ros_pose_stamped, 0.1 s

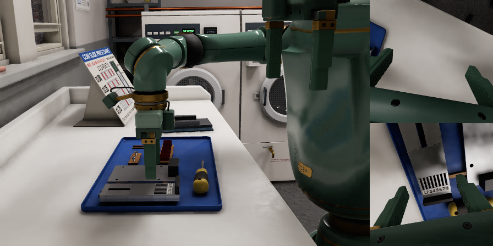R 533 47 80, 0 -1 -100, -27 -96 1, 72. L 370 293 286, 0 0 -100, 0 100 0, 110. Base. Camera 646 770 355, -23 -94 -25, -97 25 -2
right_pose: {position: {x: 0.5329, y: 0.0471, z: 0.0804}, orientation: {x: 0.991, y: -0.137, z: 0.000, w: 0.003}}
right_gripper: {position: 0.0720}
left_pose: {position: {x: 0.3697, y: 0.2932, z: 0.2859}, orientation: {x: -0.001, y: 1.000, z: 0.000, w: 0.001}}
left_gripper: {position: 0.1100}
base: {forward: 0.0000, left: 0.0000, turn_left: 0.000}

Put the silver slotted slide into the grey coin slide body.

right_pose: {position: {x: 0.5224, y: 0.0487, z: 0.0558}, orientation: {x: 0.991, y: -0.131, z: -0.002, w: -0.001}}
left_pose: {position: {x: 0.3699, y: 0.2932, z: 0.2858}, orientation: {x: -0.001, y: 1.000, z: 0.000, w: 0.001}}
